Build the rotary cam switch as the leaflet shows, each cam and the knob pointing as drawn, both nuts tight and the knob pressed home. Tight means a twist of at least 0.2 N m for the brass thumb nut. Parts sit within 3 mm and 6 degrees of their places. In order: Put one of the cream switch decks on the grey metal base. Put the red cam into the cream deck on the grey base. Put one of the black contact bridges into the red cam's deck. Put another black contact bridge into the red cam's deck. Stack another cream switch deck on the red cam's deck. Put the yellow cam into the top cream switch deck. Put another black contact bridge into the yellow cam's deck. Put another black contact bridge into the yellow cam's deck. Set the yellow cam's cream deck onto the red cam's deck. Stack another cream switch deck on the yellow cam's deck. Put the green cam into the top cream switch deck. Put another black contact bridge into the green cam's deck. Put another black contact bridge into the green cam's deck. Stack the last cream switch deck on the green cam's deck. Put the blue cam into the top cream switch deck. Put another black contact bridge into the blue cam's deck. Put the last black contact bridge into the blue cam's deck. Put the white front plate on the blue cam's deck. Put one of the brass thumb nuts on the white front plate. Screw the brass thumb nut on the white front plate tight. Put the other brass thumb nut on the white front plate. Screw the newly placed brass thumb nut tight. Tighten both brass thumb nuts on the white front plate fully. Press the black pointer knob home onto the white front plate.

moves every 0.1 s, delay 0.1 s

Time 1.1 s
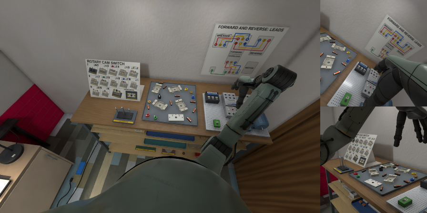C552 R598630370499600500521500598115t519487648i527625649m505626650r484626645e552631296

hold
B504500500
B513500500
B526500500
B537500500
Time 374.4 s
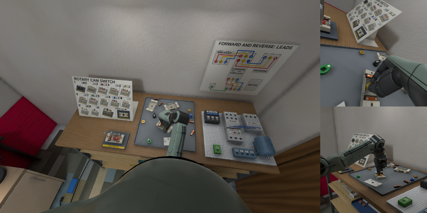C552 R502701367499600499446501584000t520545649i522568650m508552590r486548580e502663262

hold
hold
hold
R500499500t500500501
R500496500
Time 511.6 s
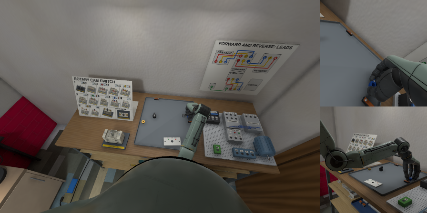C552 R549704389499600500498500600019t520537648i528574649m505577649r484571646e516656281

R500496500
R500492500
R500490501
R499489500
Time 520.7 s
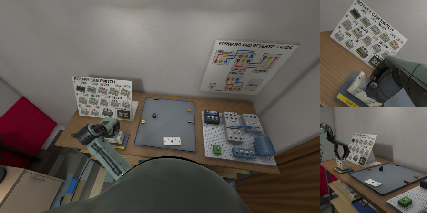C552 R420680342498600500512500599027t520532649i527577650m505579650r484573646e479661260

R505483501t500502500i500501500r500505500
R511486505r500505500
R518491510t499503500i500499500m500498500r500502500
R528496515t499502500
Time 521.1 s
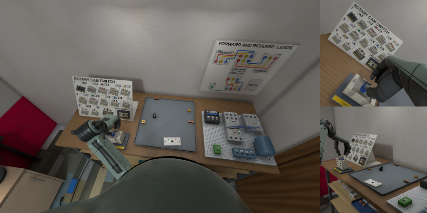C552 R425673345498600500512500599025t520534649i527578650m505578650r484578646e478661263

R536498518500501500500i500498500r500498500
R541499521t500503500
R542500524t500506498i500496499m500499499r500498500
R539504528500501499500t500502500i500498500m500497500
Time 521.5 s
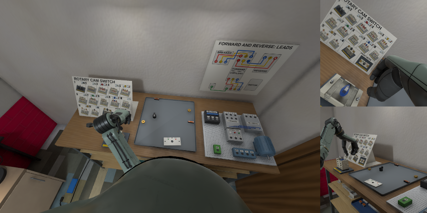C552 R440673352498600499513501599021t519536649i527576650m505577650r484576646e483661263

R535509532t500503499i500498499m500499500r500497500
R533511535501501500500t500498501i500500501r500499500
R532511536501502500500t500502500i500497500m500498500r500497500
R530511537t501500500i500501500m500499500
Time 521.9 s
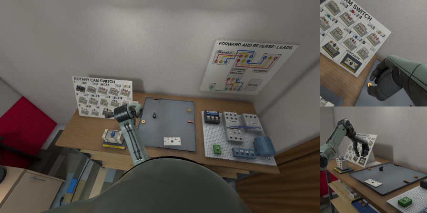C552 R456677367498600499514501599017t519539648i527574650m505575650r484574646e487661267

R526511538t500505499i500498499m500498500r500497500
R522511541t500502500i500498500m500498500
R519511545t499500500i499500500m501500500r500498500
R518511545501501499500t500503500i500498500m500499500
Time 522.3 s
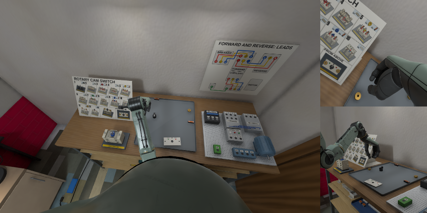C552 R468682387498600498515502599012t520541648i527572650m505573650r484571646e488657280

R517511544t500501500m500498500
R518511545502501500500t501500500i501500500m499500500r500499500
R518510544t500503499i500498499m500499499r500499500
R516510541t500501500i500498500m500498500r500499500
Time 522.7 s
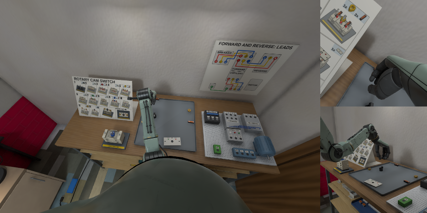C552 R476687404499600499516502599010t520542648i528571649m505572650r484570646e489653290

R514510538501501500500t500499500i500501500m501500500r500499500
R512510531t500502500i499500500m500499500
R509509524t500500501i500500501m500498501
R507510519t500499500i500501500m499500500
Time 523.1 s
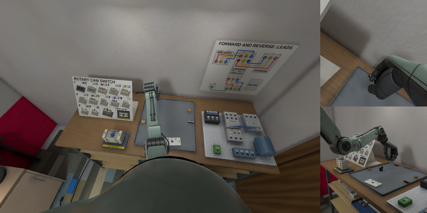C552 R482692419498600498517502599008t520544648i527570649m505571649r484569646e491645303

R506512516t500503499i500498499m500499499
R506513515t500501500i500498500m500498500
R505513515i500499500m500499500
R504511512t500503499i500498500m500498500
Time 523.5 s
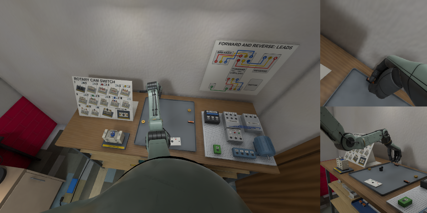C552 R486697427498600499517501599005t520545648i527569649m505569650r484569645e492640310

R503507508t500499500i500500501m500499500
R502504503t499500500i500501500m501500500
Rt500502500i500499500m500499500
Rt500498501
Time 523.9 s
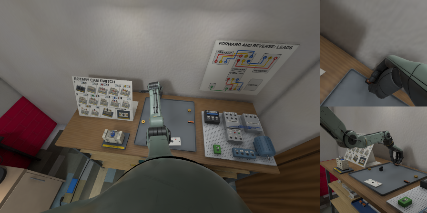C552 R487700429498600499517501599004t520546648i527569650m506568649r484569645e492637313

R499499500t500499500i500499500m499500500
Rt500503499i500497499m500499500
Rt500499500i500500501m500500501
R500501500t500499501i500500501
R500503501
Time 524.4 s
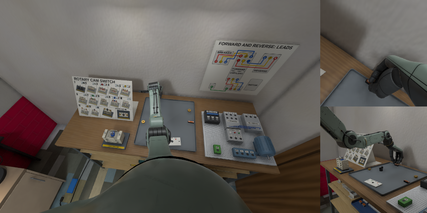C552 R487700429499600500517501599002t520546648i527567650m505567650r484569645e492638313

R500504502
R499504502
R500504500
R500503499
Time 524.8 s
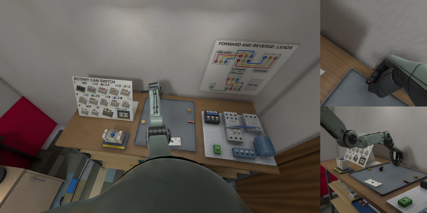C552 R487701430499600500517501599004t519545649i527567650m505568650r484569645e492637314

R500504499i500501500
hold
hold
R500504499i500502500
Rm500501500
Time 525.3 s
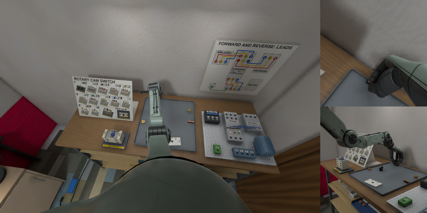C552 R487701431499600500517500599003t519545649i527567650m505567650r484569645e492637314

hold
Rm500501500
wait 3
R500503499m501501500
R502502498500501500500
R503502497500503500500i501502501
R505502497499505500500m500499500
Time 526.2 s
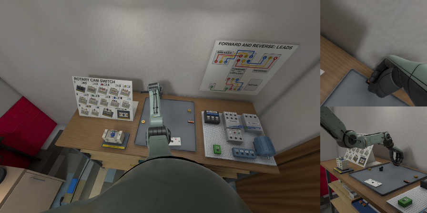C552 R487701430498600501518500598005t519545649i527568650m506568650r484569645e492637313

R505502496499505500500m499499500
R507503495499506499500
R507502495500507499500i499500500
R507502495500508500500
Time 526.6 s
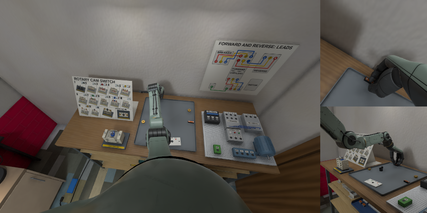C552 R490701428499600500528500596005t519545649i528569650m505568650r484569645e492639312

R507502494499508500500
R508502494499509500500
R508502494500509500500
R507500494500508499500i500499500
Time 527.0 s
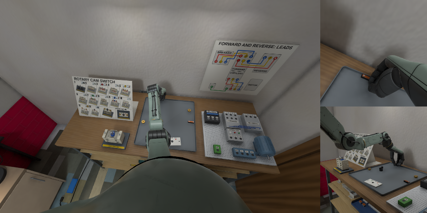C552 R493702426498600500539500592005t519545649i527568650m505568650r484569645e492640310

R506500493500508499500
R505500493500508500500
R505500494499507500500
R505500495499506500500
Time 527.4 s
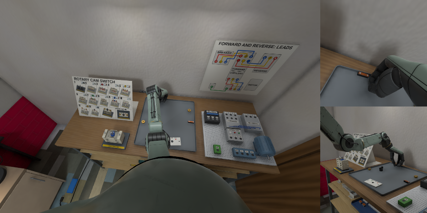C552 R496702423498600500551501586004t519545649i527567650m505568650r484569645e492642308

R504500496500505500500
R503500496500505500500
R502499497500504499500
hold
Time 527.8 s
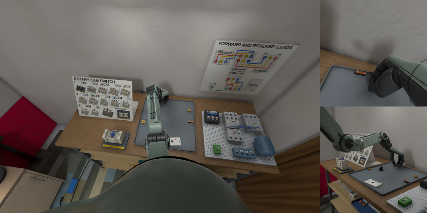C552 R497702421499600501557500582004t519545649i527567650m505568650r484569645e491642307

R500500499
hold
hold
R503498497t500499500i500501500m500501500r500501500
R507496494500499501500
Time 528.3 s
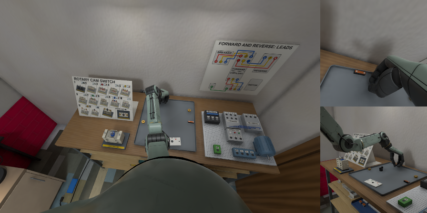C552 R497702421499600500557500582004t520544649i527567650m505568650r484569645e491642307

R512494490500498501500t500497500i500504500m500503500r500503500
R518493487500497500500t500499500i500501500m500501500r500501500
R524493483500496500500t500496500i500504500m500504500r500504500
R528496478499495500500t500499500i500501500m500501500r500501500
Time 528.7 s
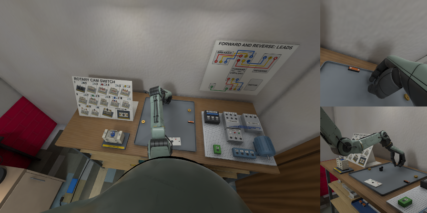C552 R503699416499600501554500584008t519542649i527570650m505570650r484571645e494646303

R532498474499494500500t500496500i500504500m500504500r500504500
R535500473500493500500t500499500i500501500m500501500r500501500
R536500472500493500500t500496500i500504500m500504500r500504500
R535500472500494500500t500499500i500501500m500501500r499500500
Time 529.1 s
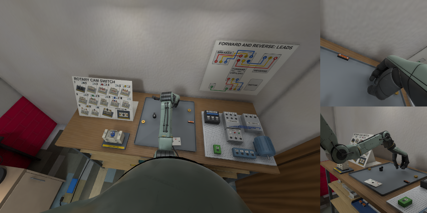C552 R518698404499600501546500589015t519540649i527573650m505573650r484574645e500653291

R535500472499494500500t500496500i500504500m500504500r500503500
R535501471499493500500t500499500i500501500m500501500r500501500
R535500472500493500500t500496500i500504500m500504500r500504500
R535500472500494500500t500499500i500501500m500501500r500501500
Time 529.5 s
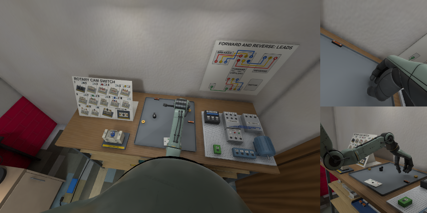C552 R535698390499600501535500594021t519536649i527576650m505576650r484577646e507658278

R533500474499494500500t500496500i500504500m500504500r500504500
R529501477499494500500t501499500i500501500m500501500r500501500
R524499481500496500500t501496500i500504500m500504500r500504500
R520500484500497500500t500499500i500501500m500501500r500501500
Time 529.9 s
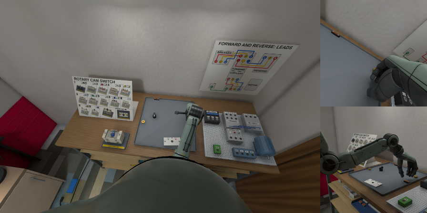C552 R547698381498600500527500596026t519534649i527579650m505579650r484580646e509659273

R514500488499497500500t500496500i500504500m500504500r500504500
R509500493t500494500i500506500m500506500r500506500
R505500497t500490500i500509500m500509500r500509500
Rt500489500i500510500m500510500r500511500
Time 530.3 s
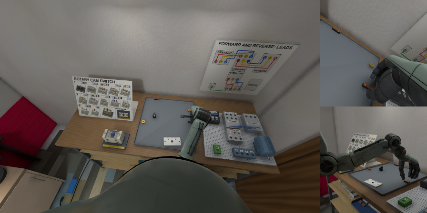C552 R553698376498600500524501597040t519527649i527586650m505586650r484587646e511660271

Rt500488500i500511500m500511500r500511500
Rt500488500i500511500m500511500r500511500
Rt500488500i500511500m500511500r500511500
Rt500490500i500509500m500509500r500509500
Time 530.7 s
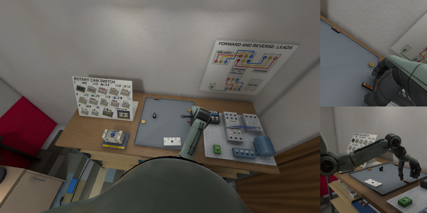C552 R553698376498600500524501597069t519512649i527600650m505600650r484601646e511660271

Rt500492500i499509500m500500498r500504500
Rt500489500i497512500m501474488r500482495
Rt500485500i494514500m502456467r501455477
Rt501484499i494513499m503457450r503447448
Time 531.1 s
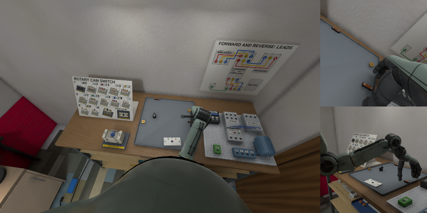C552 R553698376498600500524501597079t519501649i525612650m505587643r484593643e511660271

Rt500489498i495510498m503476459r503465443
Ri498505498r502488460
Rt500498499m500497492
Rm500499493r500500495
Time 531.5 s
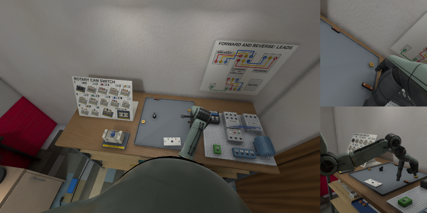C552 R553698376498600500524501597080t519488647i520621650m508552595r487548582e511660271

hold
Rt500506501i500501500
Rt500510501i500497500
Rt500512501i500494500
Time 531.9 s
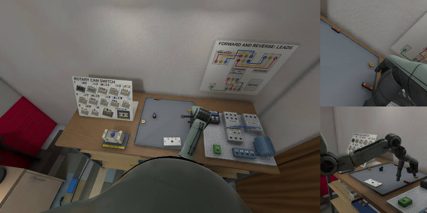C552 R553698376498600500524501597077t520490648i520620650m508552590r486548580e511660271

Rt500511501i500491500
Rt500511500i500490499
Rt500511500i500490500
Rt500510496i500490496
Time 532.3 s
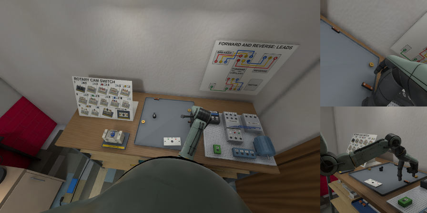C552 R553698376498600500524501597056t520505649i520608650m508552590r486548580e511660271

Rt500510490i500490491
Rt501510484i501490486
Rt501507487i502491484
Rt501505490i501496492
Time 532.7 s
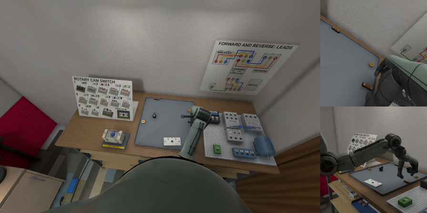C552 R553698376498600500524501597035t521519636i521594638m508552590r486548580e511660271

Rt501504495i500498497
Ri500499499
hold
Ri500499498
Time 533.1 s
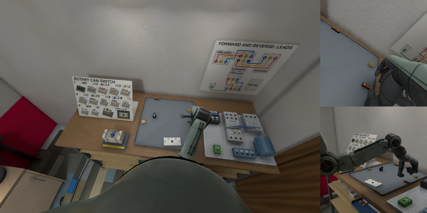C552 R553698376498600500524501597028t522524629i522589631m508552590r486548580e511660271

hold
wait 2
R500505500i500497500
R500510500t501504499i501494500
R500512500t501506499
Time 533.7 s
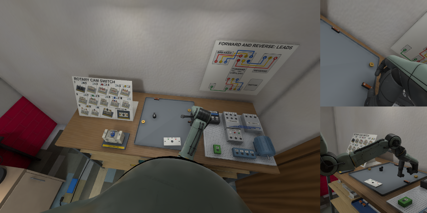C552 R553699376498600500524501597027t522524629i522589630m508552590r486548580e511660271

R500512500t500507500i500495500
R500512500t500508500i501495500
R500510500t500508500i501495500
R500506500i501495500
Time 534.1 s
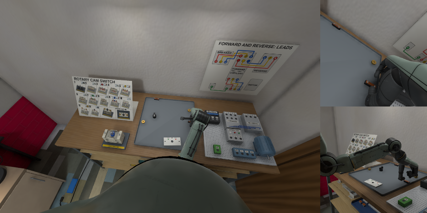C552 R553704376498600499524501597017t522531629i523582630m508552590r486548580e511660270

Rt500499500i500495500
Rt500499500
Rt499500500
Rt500501500i500499500
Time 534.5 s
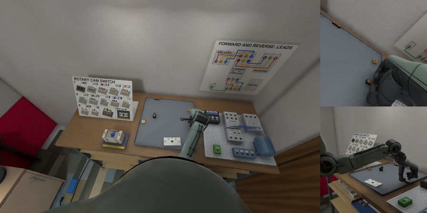C552 R553706376498600499524501597010t522535629i524576630m508552590r486548580e511660270

Rt500501499i500497499m500501499r500500499
Rt500501500i500498500m500501500
R500501500500499500500t500500499i500499500
R500503500501498499500t500503499i500498499m500500499r500500498
R500504500501497499500t500501500i500500501m500500501r500500501
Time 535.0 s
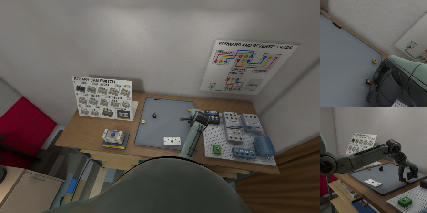C552 R553706376499600500523501597008t522536628i524574630m508553589r486548579e511660270

R500505500500497500500t500499501i500499500r500500501
R500505501500498500500t500501500i500498499m500500499r500500499
R500505501500498500500t500500501i500500499m500500501r500501500
R500504500t500501500i500499500m500500501r500501500
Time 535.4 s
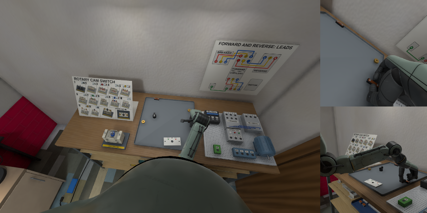C552 R553708376499600500520500598006t522538628i524572630m508552589r486548579e511660270

R500503500t500501500i500501501m500500501r500500501
R499503500i500501501
Rt500501500
hold
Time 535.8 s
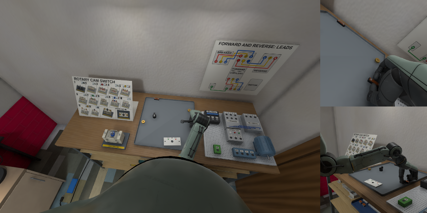C552 R553710376499600500519500598005t522539628i524573631m508552590r486549580e511660270

Rt500501500i500498500
Rt500505500i501495500
hold
Ri501495500
Rt500499500i500499499
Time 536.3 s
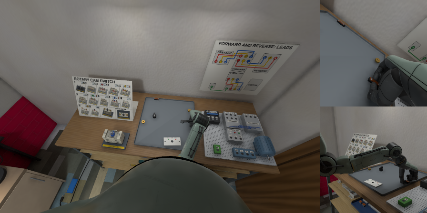C552 R553709377499600500519500598000t522542629i525570631m508552590r486549580e511660270

Rt500501499i500497498m500500498r500500498
Rt500502498m500499496r500500496
Rt500504498i500496498
Ri500497499m500500496r500500496
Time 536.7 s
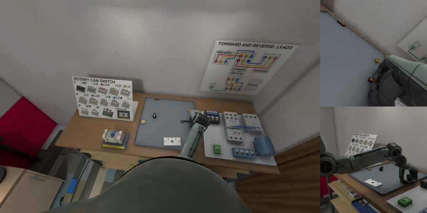C552 R553710376499600500519500598000t522542628i525569630m508552587r487549577e511660270

Rm500500496r500500497
Rm500500496r500500497
Rt501503499m500500496r500501497
hold
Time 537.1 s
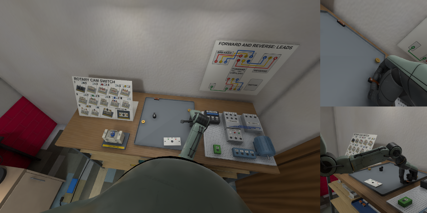C552 R553710376499600500519500598000t522542628i524569631m508552582r487549573e511660270

Ri501496498m500501497r500501497
hold
hold
R498500500
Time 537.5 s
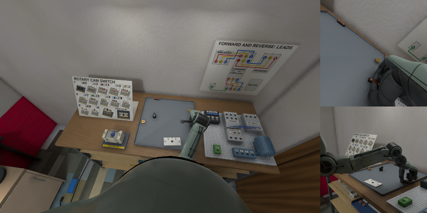C552 R553710376499600500519500598000t522542628i525568630m508553579r486550570e511660270

R496500500
R494500500
R493500500
R492500501
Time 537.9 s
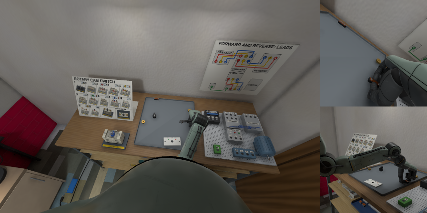C552 R551710377499600500519500598000t522542628i525568630m508553579r486550570e510660269

R492500501
R493499501
R495499501
hold
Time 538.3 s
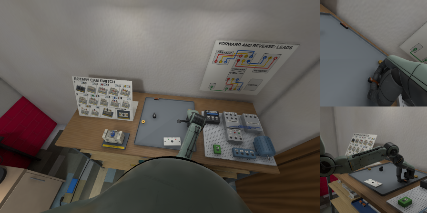C552 R548709377499600500519500598000t522542628i525568630m508553579r486550570e509661268

R499500500
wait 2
Rt500502499i500497499r500501500
Rt500501500i500499500
Rt500499500i500501500r500499500
Rr500499500
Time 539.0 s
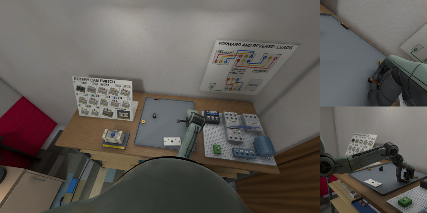C552 R547709377499600500519500598000t522542628i524569631m508553579r486551570e509661268

Rt500499500
Rt500499500i500501500
Rt500497500i500503500
hold
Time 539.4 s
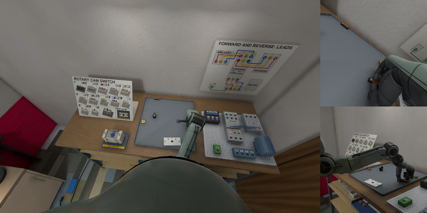C552 R547709377499600500519500598002t522540628i525570631m508553579r487550570e509661268

Rt500499500i499503500m500500503r500500503
Rm500499506r500499506
Rm500500507r500499507
R502500500m500500507r500499506
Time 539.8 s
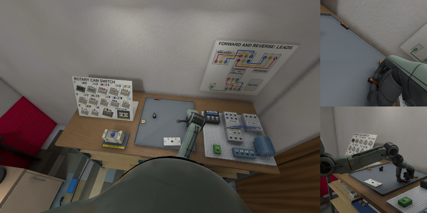C552 R547709377499600500519500598005t522539628i524573631m508552581r487549572e509661268

R505500500m500500503r500500504
R507500499m500500503
R508500499m500500502r500500502
R508500499r500500501
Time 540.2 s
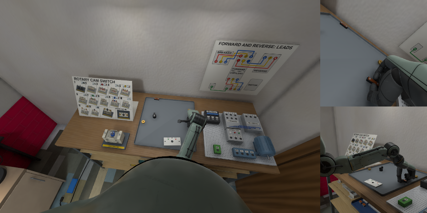C552 R549709377499600500519500598005t522539628i524574631m508552587r487548579e510661269

R507500499
R505501499
R503501499
hold
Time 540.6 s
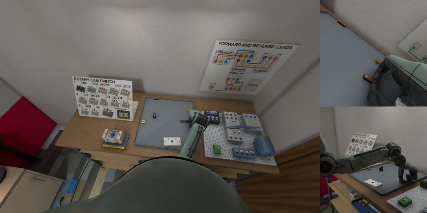C552 R552710377499600500519500598005t522539628i524574631m508552589r487548580e511660269

R500501500
hold
R500501500
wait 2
Rt500503500i500497500
Rt500504500i500495500
R500501499
